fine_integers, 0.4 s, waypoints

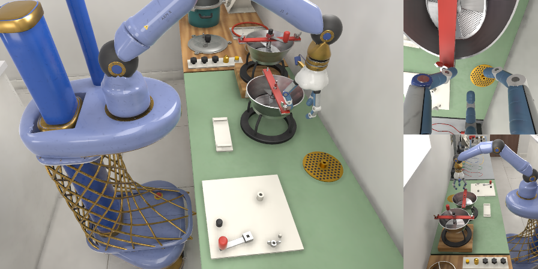R 613 -96 190, 2 1 -100, 93 -37 1, 56, tips 0 -37 147, 31 18 146, -31 18 147. Base. Camera 234 -757 755, 6 71 -70, 100 -9 -1
61316,-9563,18988,25961,17639,298,5628,0,-3726,14669,3068,1772,14626,-3093,1790,14655,0,0,0

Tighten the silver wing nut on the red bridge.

57902,-9380,18891,26526,16755,306,5411,0,-3440,14634,3078,1771,14620,-3087,1772,14651,12,-14,-12
